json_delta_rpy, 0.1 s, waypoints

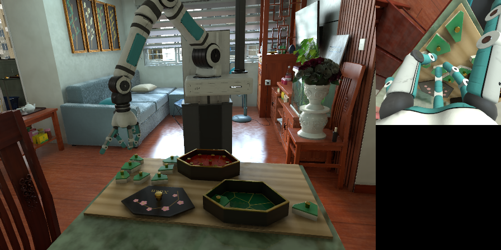R 405 -350 126, 0 0 -100, 32 95 0, 21, tips 0 -18 146, 113 -37 129, 11 14 146, -11 15 146, -113 -37 129. Base. Camera 1360 -49 514, -95 -5 -31, -3 100 -5

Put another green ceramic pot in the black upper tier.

{"arm": {"position": {"x": -2.1, "y": -0.2, "z": -47.4}, "rotation": {"roll": 0.4, "pitch": -0.1, "yaw": 0.8}, "grip": 0.14, "thumb": {"thumb_x": 0.0, "thumb_y": 0.3, "thumb_z": -0.1}, "index": {"index_x": -1.4, "index_y": 0.3, "index_z": 0.9}, "middle": {"middle_x": 0.1, "middle_y": 0.1, "middle_z": 0.0}, "ring": {"ring_x": -0.4, "ring_y": 0.8, "ring_z": 0.7}, "little": {"little_x": -0.1, "little_y": 0.1, "little_z": -0.1}}, "base": {"forward": -0.1, "left": -0.1, "turn_left": 0.0}}
